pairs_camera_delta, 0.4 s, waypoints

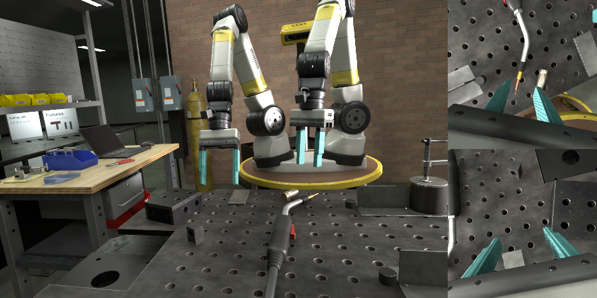R -13 88 808, -1 98 -21, -97 4 23, 82. L 237 34 807, -2 99 11, -63 -10 77, 44. Camera 321, -8 -98 -19

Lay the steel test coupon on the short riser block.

R: position x=+60 y=+2 z=+81 rotation rx=+12.4 ry=-1.0 rz=-2.9 | L: position x=+0 y=+0 z=+0
